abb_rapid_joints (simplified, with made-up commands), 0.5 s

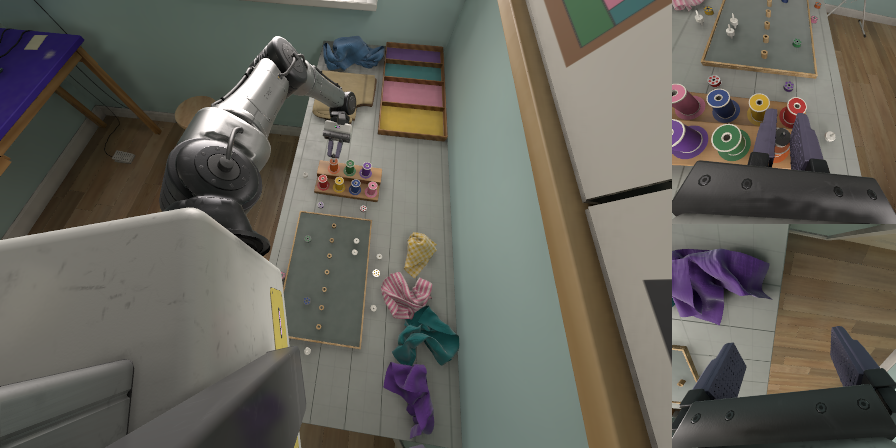R joints 16 69 -52 131 -129 79 -123, 293 -321 149, 0 0 -100, 0 -100 0, 94. L joints 51 73 -104 54 148 -96 -156, 269 583 136, -35 -79 -50, -91 41 0, 18. Torso joints 551. Head 79 69. Camera 171 55 814, 7 35 -93, 98 -20 0
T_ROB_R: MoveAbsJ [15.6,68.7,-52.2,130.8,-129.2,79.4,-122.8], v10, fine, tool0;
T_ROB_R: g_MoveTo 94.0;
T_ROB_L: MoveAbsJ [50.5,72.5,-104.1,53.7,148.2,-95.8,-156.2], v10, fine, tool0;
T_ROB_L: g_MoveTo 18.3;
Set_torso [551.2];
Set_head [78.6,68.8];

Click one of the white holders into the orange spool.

T_ROB_R: MoveAbsJ [15.5,68.7,-52.3,130.6,-129.3,79.2,-122.9], v10, fine, tool0;
T_ROB_L: MoveAbsJ [44.4,69.3,-98.1,48.6,146.8,-96.9,-157.6], v50, fine, tool0;
T_ROB_L: g_MoveTo 10.8;
Set_torso [552.4];
